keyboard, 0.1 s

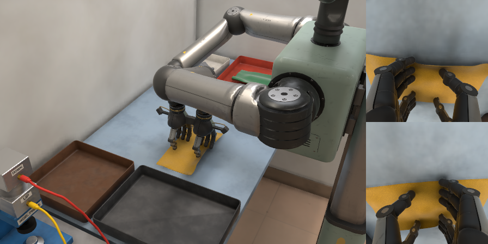R -17 914 1204, 3 100 0, 47 -2 88, 49, tips 0 -34 145, 23 33 146, 0 33 146, -23 33 147. L 74 913 1156, -2 100 3, -48 2 -88, 50, tips 0 35 145, 23 -33 147, 0 -33 147, -23 -33 147. Base. Camera 933, 0 56 83, 100 0 0

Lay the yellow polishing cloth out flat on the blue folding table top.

R> f1 L> a1 f1
